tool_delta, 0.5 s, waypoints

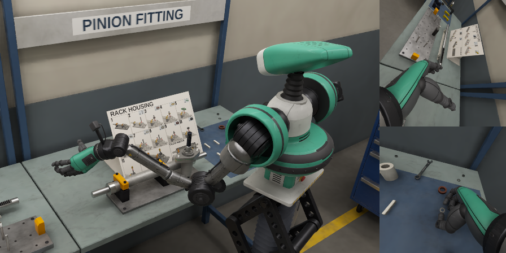R 307 1086 1893, -38 90 -23, -52 0 86, 13, tips 17 27 106, 17 67 108, 6 43 74, -10 40 66, -21 39 60. L -360 842 1245, -64 30 71, 57 -44 69, 96, tips 15 12 123, 21 -106 124, 4 -106 125, -13 -107 122, -28 -104 102. Base. Camera 1091, 4 49 87, 100 -8 0

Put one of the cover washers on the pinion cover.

R498501510500500500498t500503500i500497500m500500501r500500499l501500500 L500500500 B500500500
